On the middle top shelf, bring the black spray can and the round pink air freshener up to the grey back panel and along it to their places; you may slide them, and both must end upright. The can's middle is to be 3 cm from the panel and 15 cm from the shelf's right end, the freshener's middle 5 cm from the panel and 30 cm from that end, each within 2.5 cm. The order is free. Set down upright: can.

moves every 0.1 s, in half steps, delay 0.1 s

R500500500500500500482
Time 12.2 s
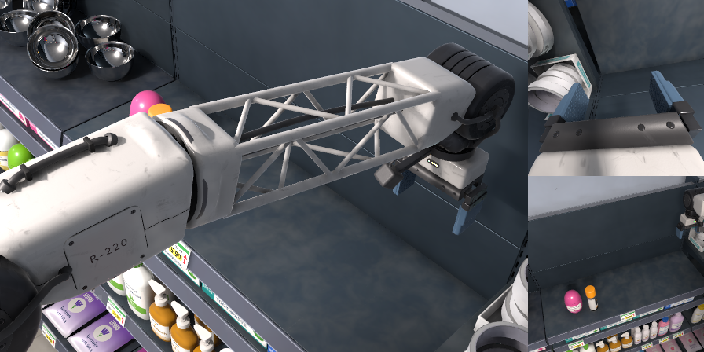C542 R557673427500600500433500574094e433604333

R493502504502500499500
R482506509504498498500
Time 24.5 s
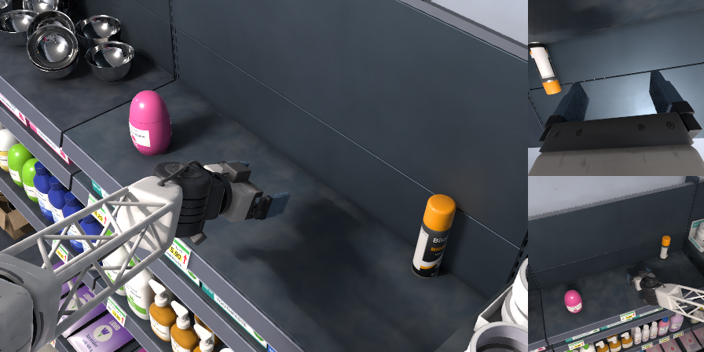C542 R495706474567542561433500574094e414628306

R404502553e519496524
R405502555
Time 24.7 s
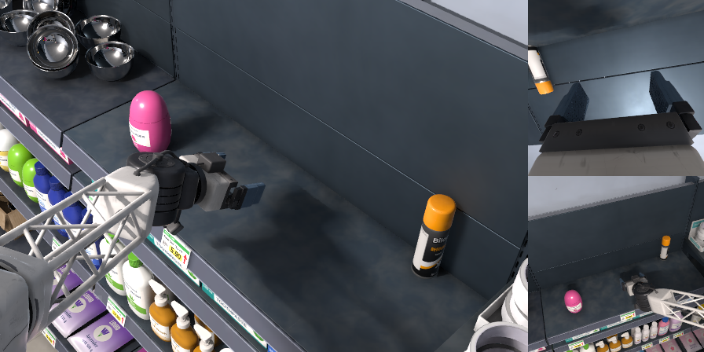C542 R487706479567542561433500574094e416628308

R405500555
R404500553
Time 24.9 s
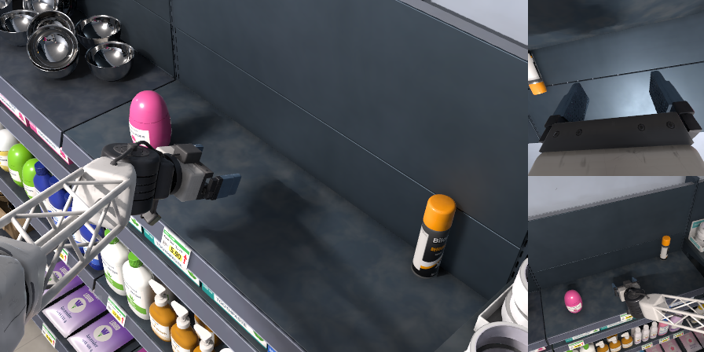C542 R475707486567542561433500574094e418627311

R403502556
R403500556
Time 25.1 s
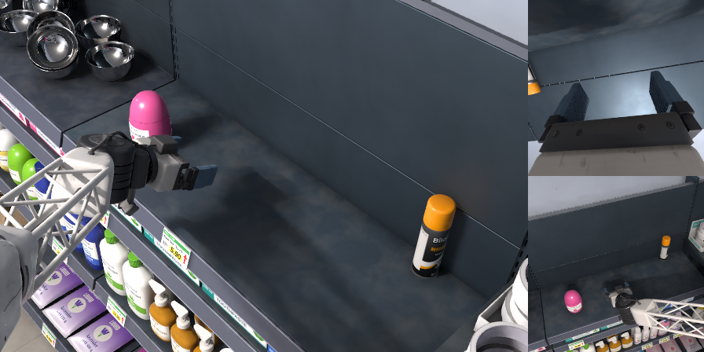C542 R467707490567542561433500574094e419627315

R405502555
R404500553
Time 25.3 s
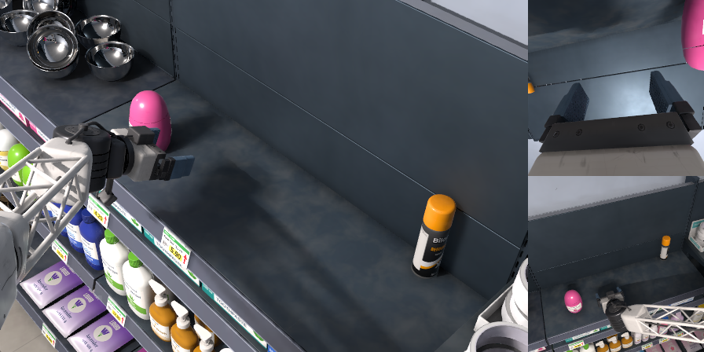C542 R454707497567542561433500574094e420627320

R405502557
R411504563
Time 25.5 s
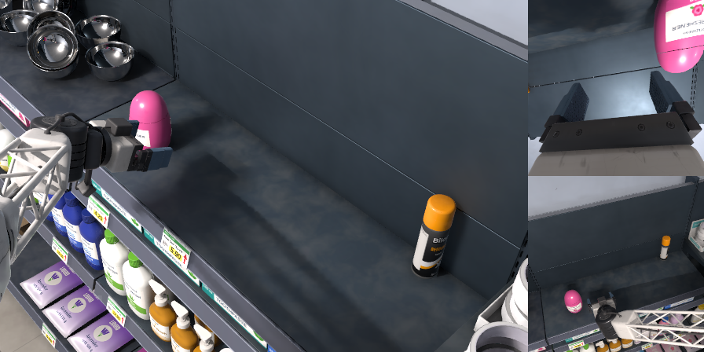C542 R443707503567542561433500574094e420627326

R418508568
R437510569
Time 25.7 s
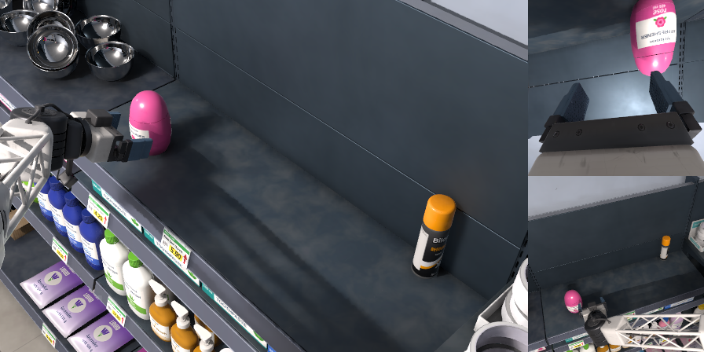C542 R436707508567542561433500574094e419627333

R458512565
R477512551
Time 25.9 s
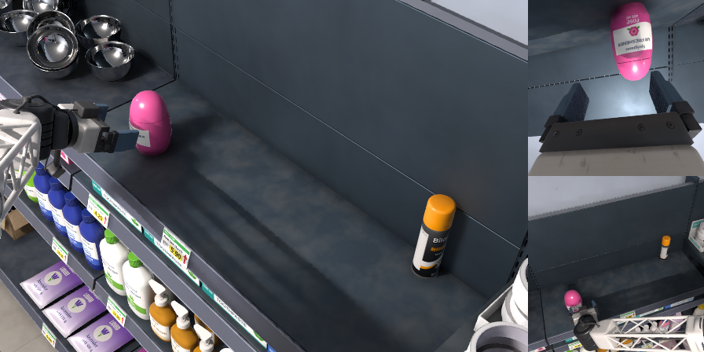C542 R428708517567543561433500574094e417628342

R488510533
R495504516
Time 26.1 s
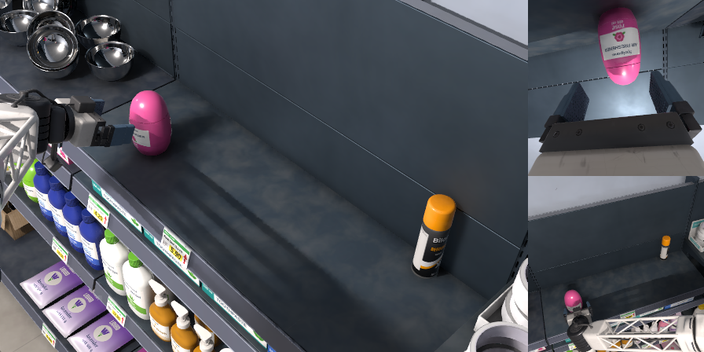C542 R426709521567543561433500574094e416629348

R498500505
hold
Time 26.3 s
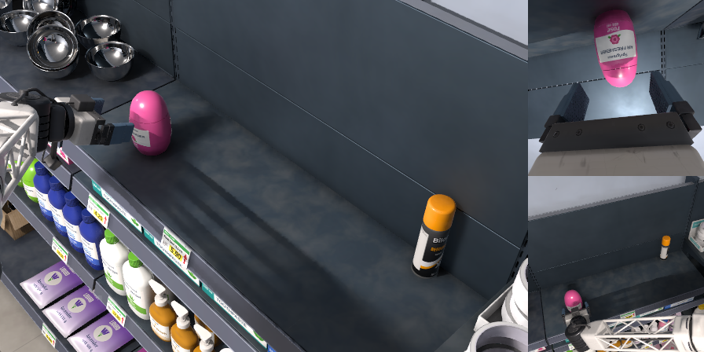C542 R425710523567543561433500574094e416630350

hold
R508504507
R516510517
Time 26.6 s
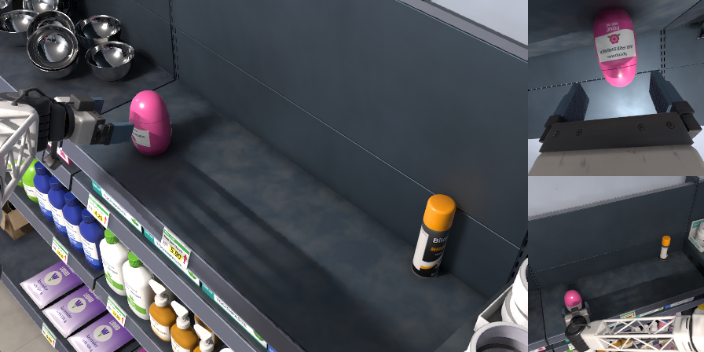C542 R425710524567542561433500574094e416630350

R526520527
R535526536
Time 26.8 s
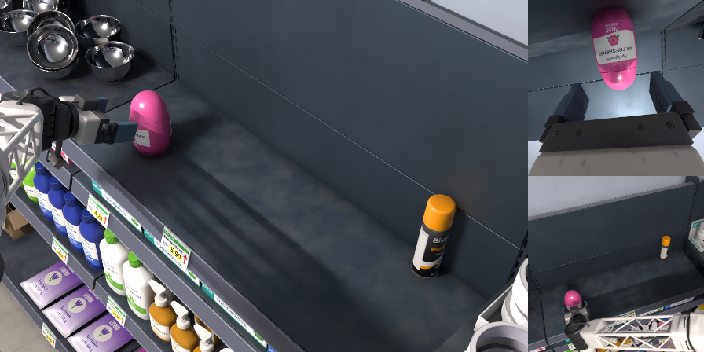C542 R427711526567542561432500574094e416630352

R538528539
R537522537
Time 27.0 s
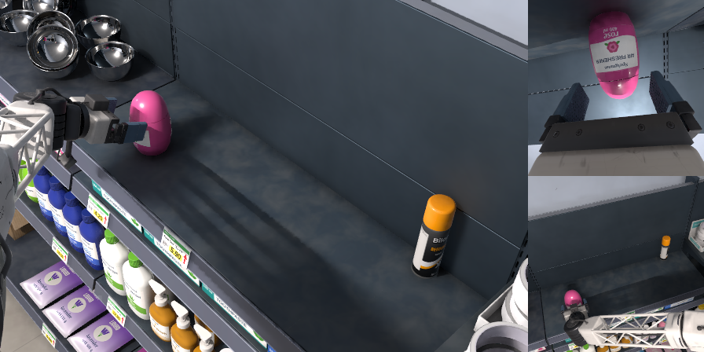C542 R430714529567543561433500574094e416631356

R534520530
R526516524
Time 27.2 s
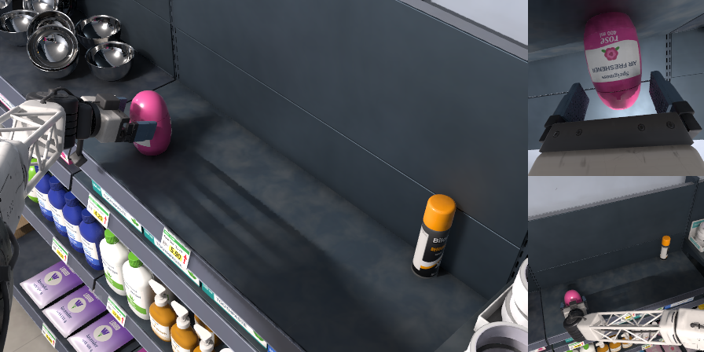C542 R435717534567543561433500574094e416633360

R521512518
R516512514
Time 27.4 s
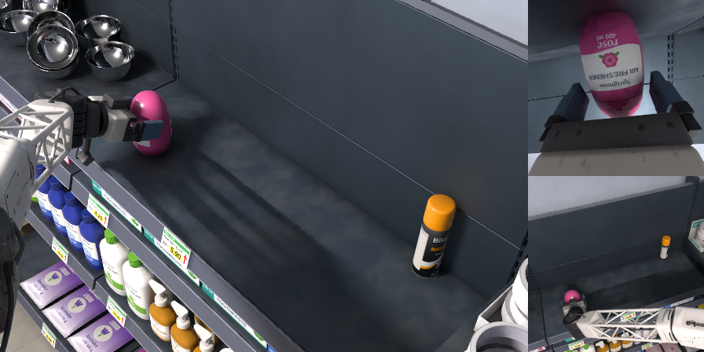C542 R438718536567543561433500574094e417634363

R509506509
hold
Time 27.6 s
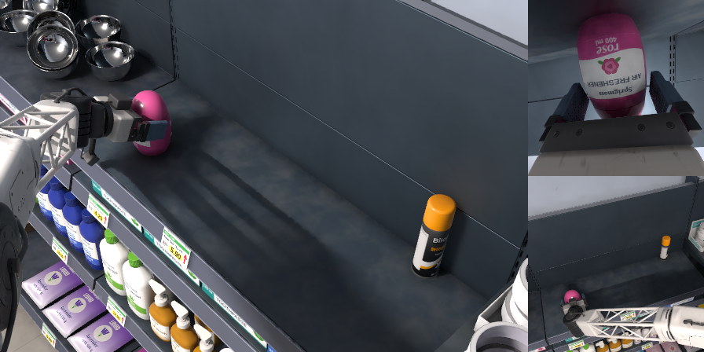C542 R439719537567543561433500574094e417634364

hold
R500500500500500500483
R500500500
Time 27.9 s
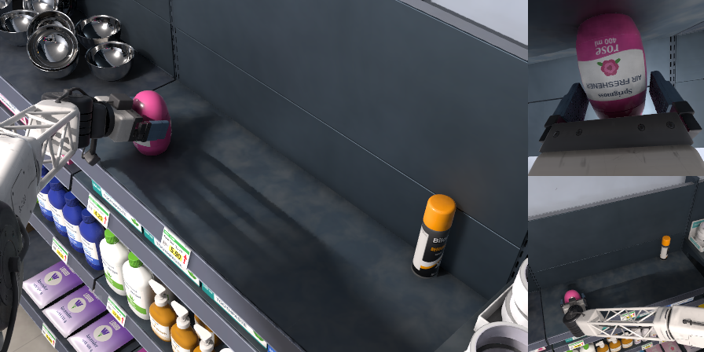C542 R440720538567542561433500574094e417634365

hold
hold
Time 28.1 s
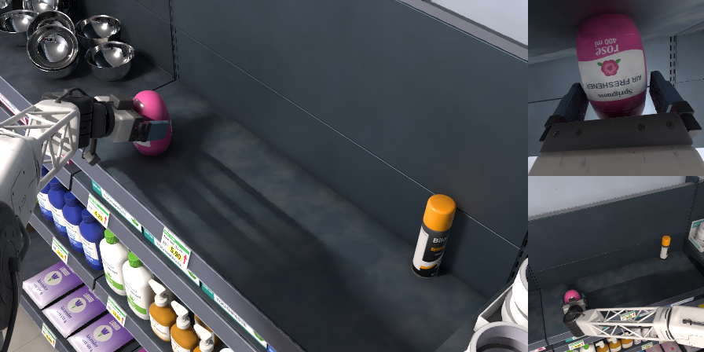C542 R440720538567543561433500574090e417634365

hold
hold
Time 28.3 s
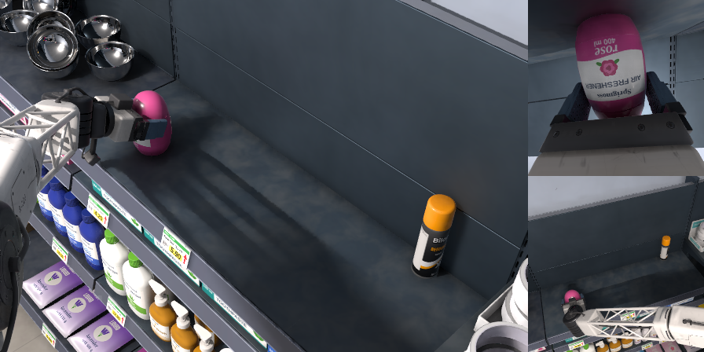C542 R440720538567543561433500574083e417634365

R500498500500500500493
R500494500500500500504
R500490500
R500488500
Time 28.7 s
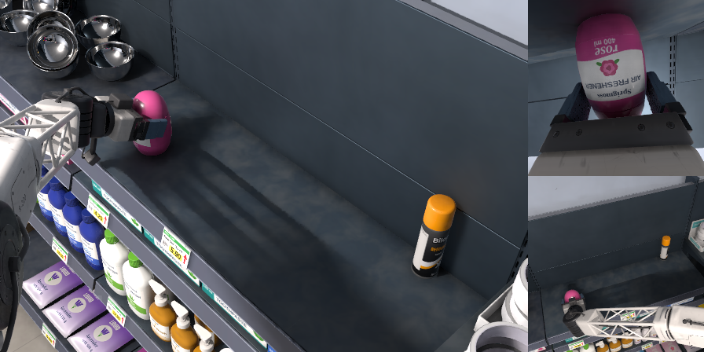C542 R440719538567543561433500574083e417634365

R499490498
R499492498
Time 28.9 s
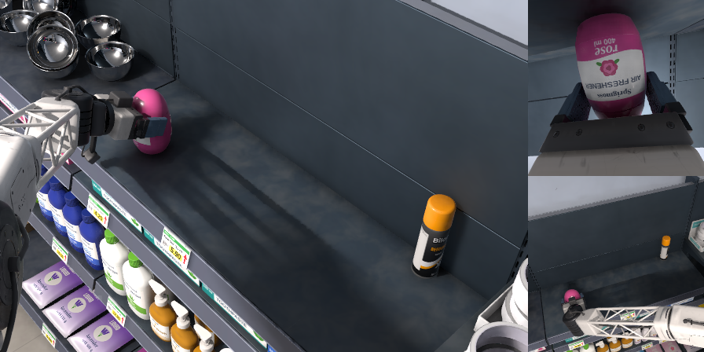C542 R440718538567543561433500574083e417634365

hold
R500496500
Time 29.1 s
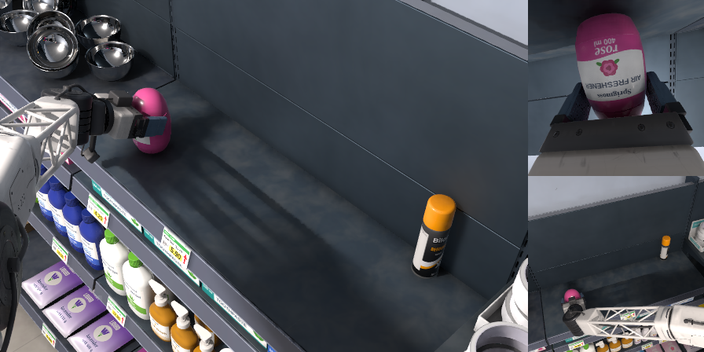C542 R440718538567543561433500574083e417634364

hold
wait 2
R512498501
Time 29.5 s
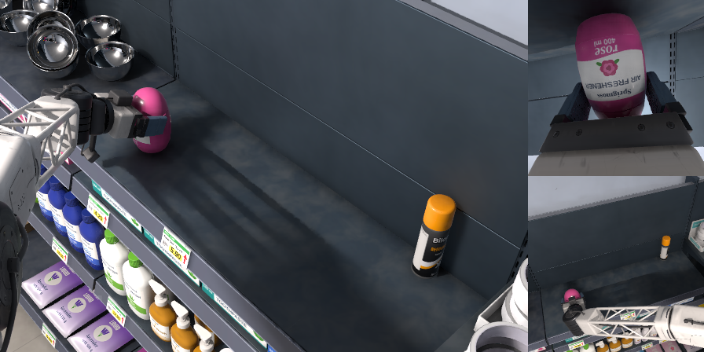C542 R440718538567543561433500574083e417634364

R527498504
R549498508
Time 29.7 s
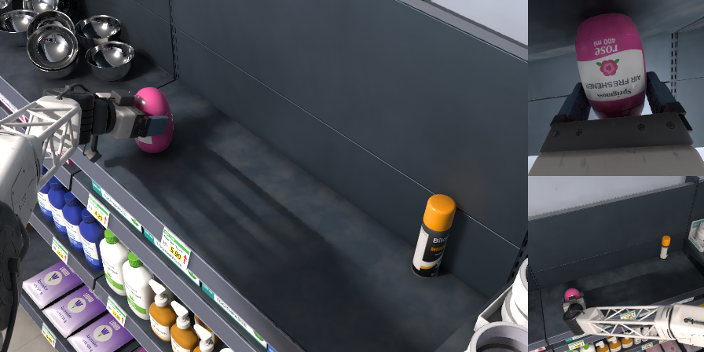C542 R441718538567543561433500574083e417634364

R571498510
R591498513
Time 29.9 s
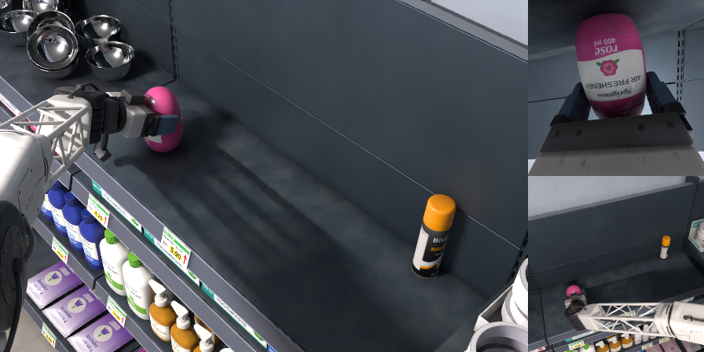C542 R445718539567543561433500574083e418634365

R605498515e525498516
R611498509e526498516
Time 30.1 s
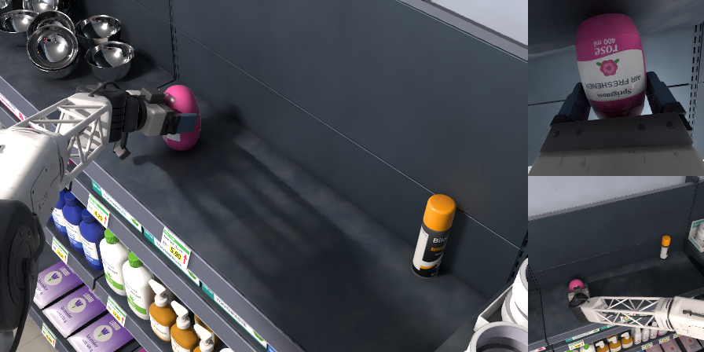C542 R458717541567543561433500574083e420634366

R612500502e527502508
R608498486e525502496
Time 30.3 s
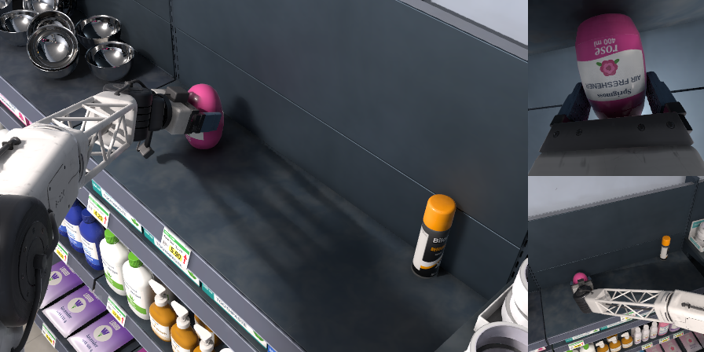C542 R470718542567543561433500574083e423634368

R606498469e522498482
R597498449e517496464
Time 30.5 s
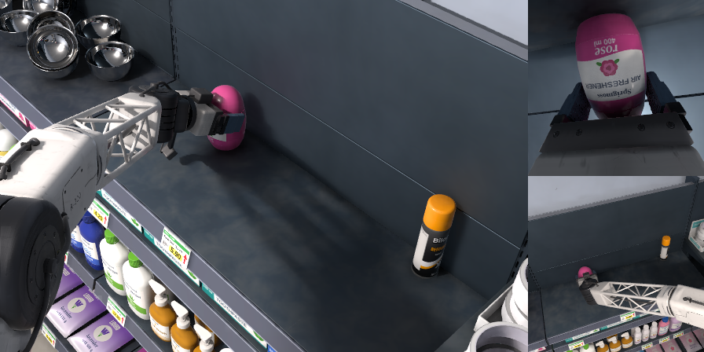C542 R481717540567543561433500574083e426634368

R589498433e512494451
R579498422e509494443
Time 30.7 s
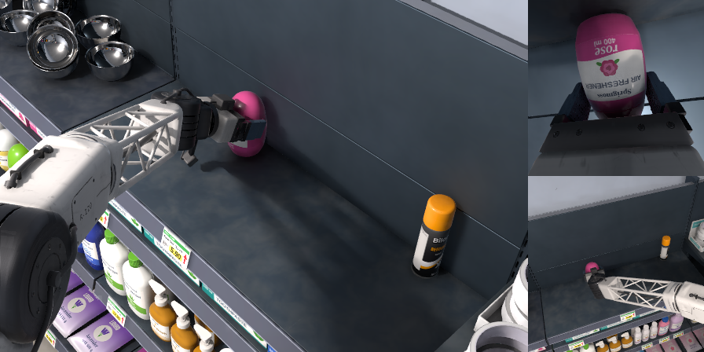C542 R492718534567543561432500574083e428634364

R576498417e504494439
R575498415e501496441
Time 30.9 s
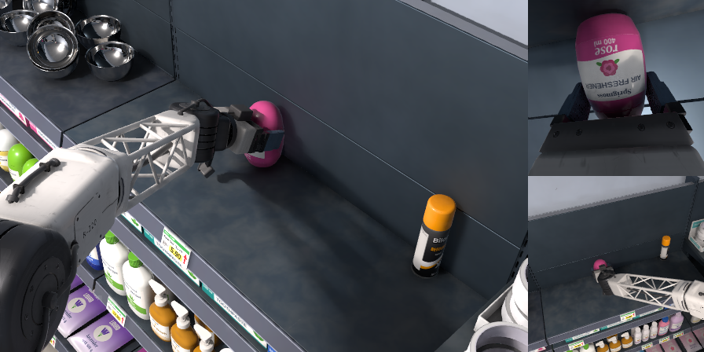C542 R500717526567543561432500574083e429633358

R575500415e500496444
R574498418e497498447
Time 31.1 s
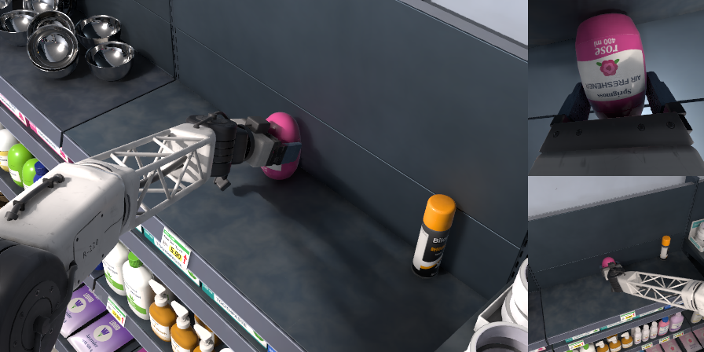C542 R508718517567543561432500574083e429633352

R574498418e496500450
R573498416e493504452
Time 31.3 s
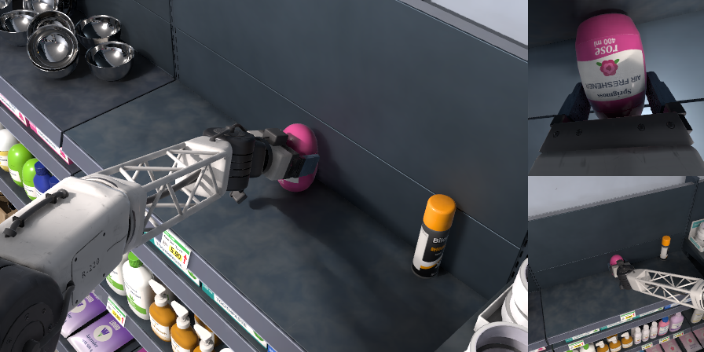C542 R516717508567543561432500574083e429632346

R573498416e492506455
R574496418e492506459
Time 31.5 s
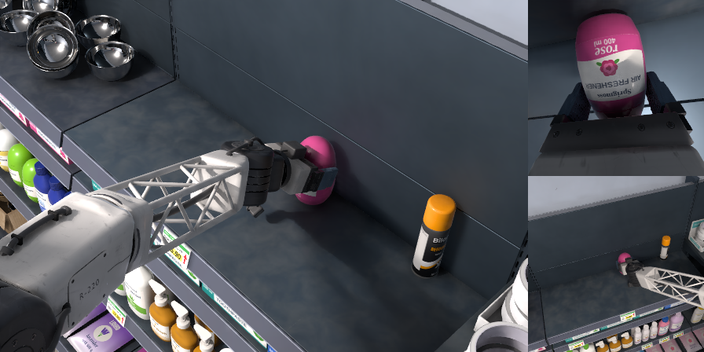C542 R522718501567543561432500574083e428633341

R570500422e490508464
R559500435e491510471
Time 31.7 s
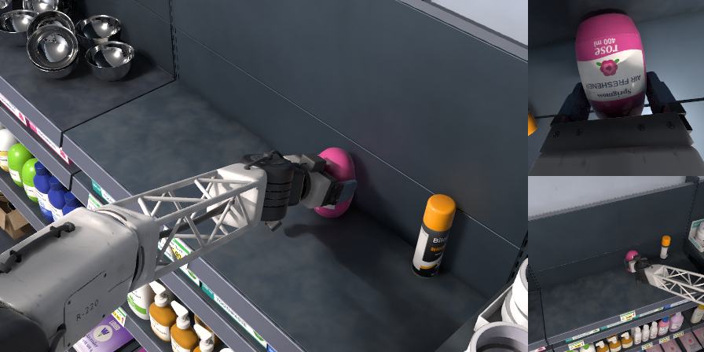C542 R532718490567543561432500574083e427633336

R545500449e493510479
R530506466e496510488
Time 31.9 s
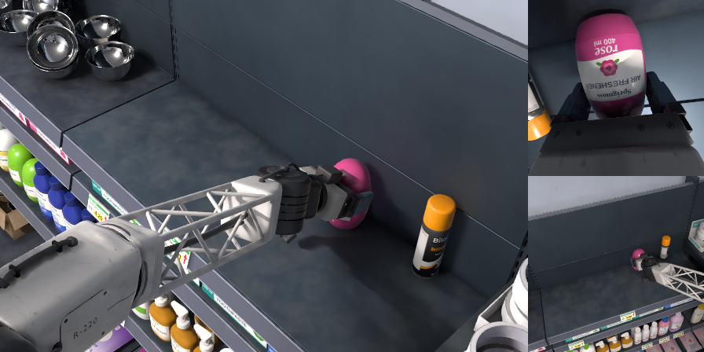C542 R538718484567543561432500574083e426634333

R514510484e497512495
R505508493e499510498
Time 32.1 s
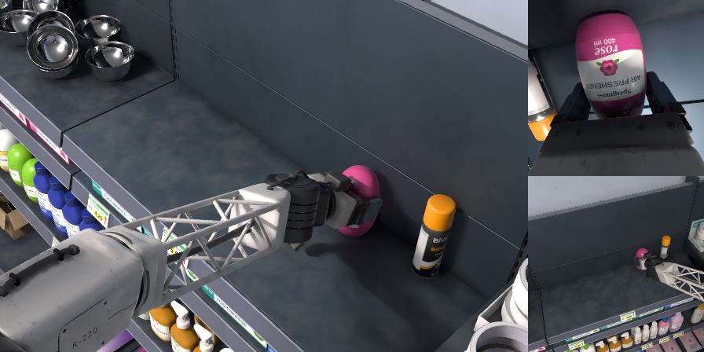C542 R541719481567543561432500574083e426635332

Re499506498
hold
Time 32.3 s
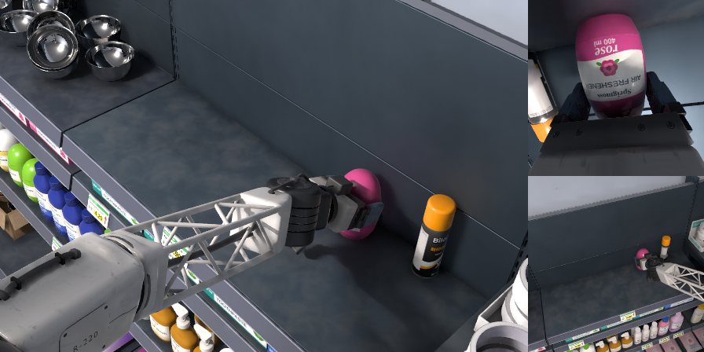C542 R541720480567543561433500574083e426636332

hold
R500500500502500499514
hold
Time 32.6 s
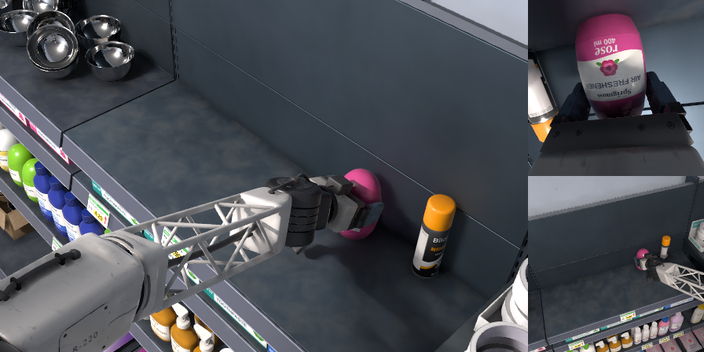C542 R541720480567543561433500574083e426636332

hold
hold
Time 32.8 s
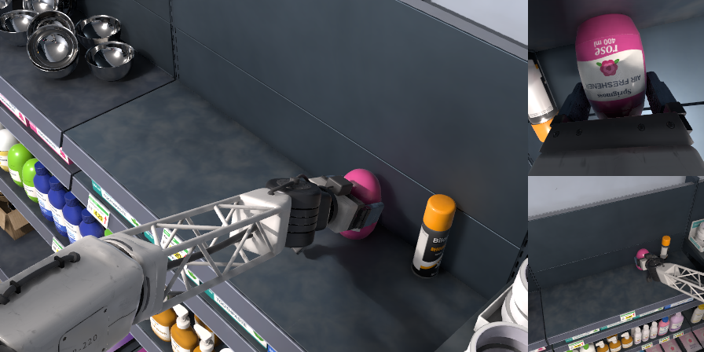C542 R541720480567542561433500574083e426637331

hold
hold
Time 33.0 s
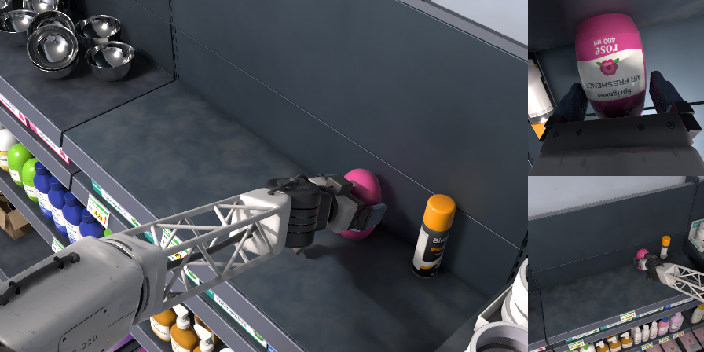C542 R541719480567542561433500574094e426637331

R496498497
R487492489
R474484477
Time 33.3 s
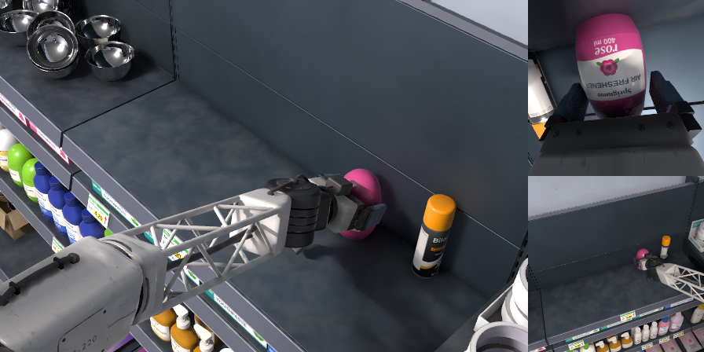C542 R541719480567542561433500574094e425637331

R461474464e471468459
R444468450e461460444
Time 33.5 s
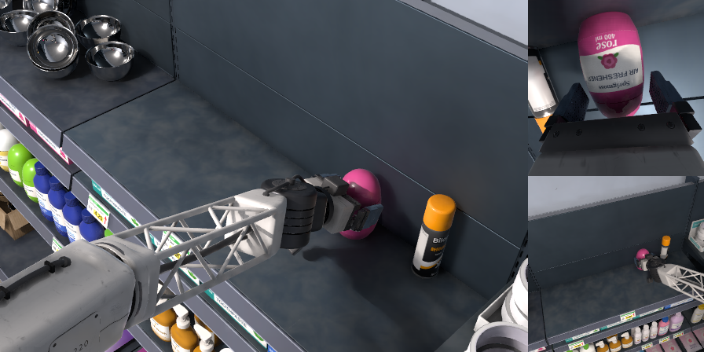C542 R538717478567542561433500574094e423636328

R434458440e452460426
R433458438e451466424
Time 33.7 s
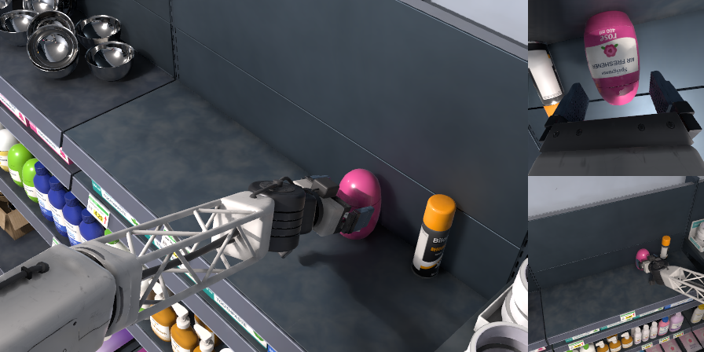C542 R533714473567542561433500574094e419632322

R440462446498500501500e456470430
R453470457e467478445
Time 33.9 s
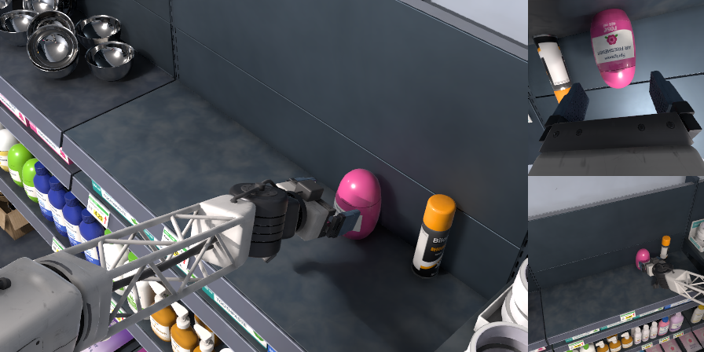C542 R526710466567542561433500574094e414629314

R467480472e478484462
R483490484e490490481
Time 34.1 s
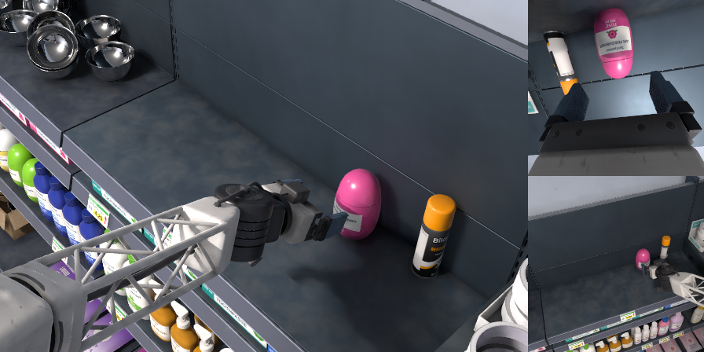C542 R520706461567542561433500574094e410627307

R492496493e496494493
hold
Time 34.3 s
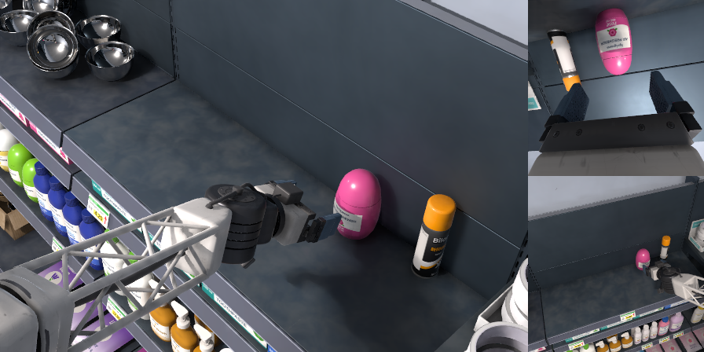C542 R518705459567542561433500574094e409626305

hold
hold
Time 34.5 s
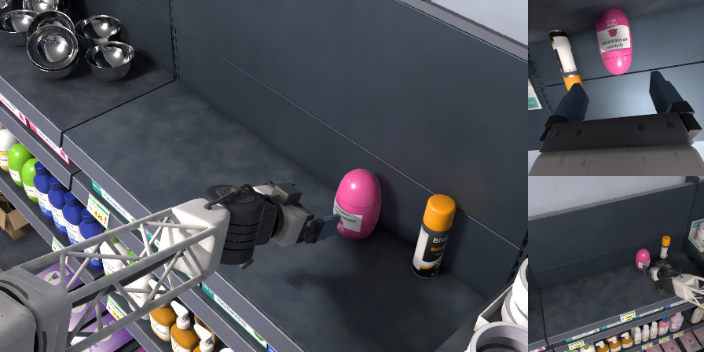C542 R518705459567542561433500574094e408625304

hold
hold
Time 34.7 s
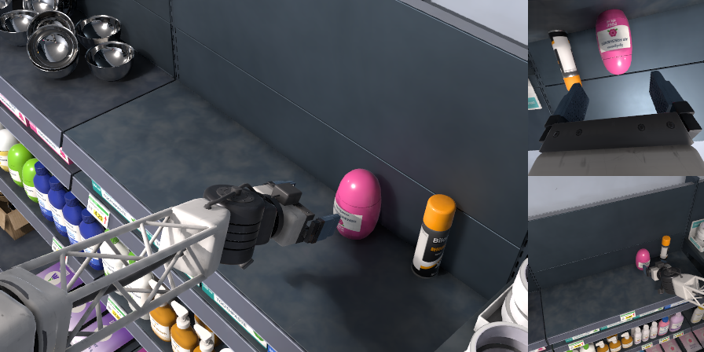C542 R518705459567542561433500574094e409625304

hold
hold
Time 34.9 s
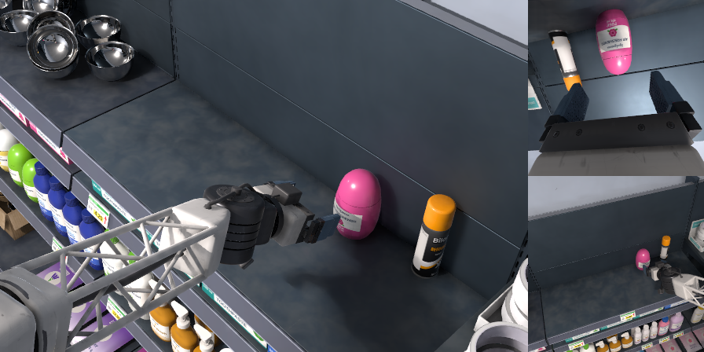C542 R518705459567542561433500574094e409625304

hold
hold
